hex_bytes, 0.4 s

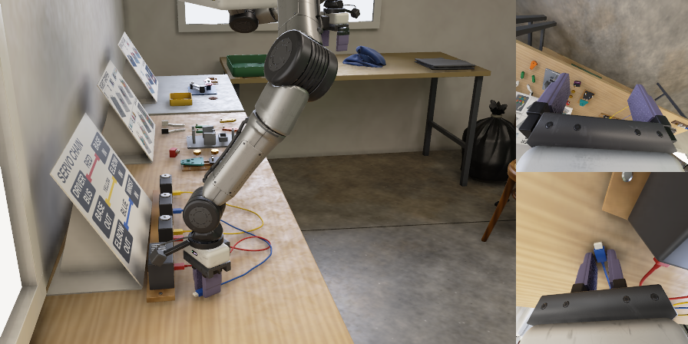R -102 642 987, 0 100 0, -61 0 79, 20. L 243 293 1865, 0 100 0, 46 0 -89, 94. Base. Camera 1475, 0 37 93, 100 0 0

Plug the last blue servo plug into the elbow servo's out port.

800800800800800800EFF800800800800800800000800800800
